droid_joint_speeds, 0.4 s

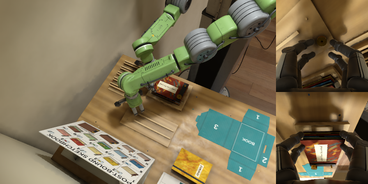R joints -6 -34 51 77 155 117 -44, 364 -105 52, -5 24 -97, -98 -22 0, 84, tips 18 -50 147, 18 50 147, -18 56 146, -18 -54 146. L joints -34 41 7 25 154 88 -105, 533 -106 21, 0 0 -100, -38 -92 0, 35, tips 18 25 147, 18 -25 147, -18 -25 146, -18 25 147. Torso joints 842. Base. Camera 779 252 1014, -28 -36 -89, -66 75 -9

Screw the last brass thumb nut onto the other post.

[0.00, 0.00, 0.00, 0.00, 0.00, 0.00, 0.00, 0.33, 0.000, 0.000, 0.000, 0.000, 0.000, 0.000, 0.000, 0.000, 0.000, 0.000, 0.000, 0.000, 0.00, 0.08, -0.09, -0.05, 0.03, -0.09, 0.04, 0.72, 0.000, 0.000, 0.000, 0.000, 0.000, 0.000, 0.000, 0.000, 0.000, 0.000, 0.000, 0.000, 0.000, 0.000, 0.000, 0.000]
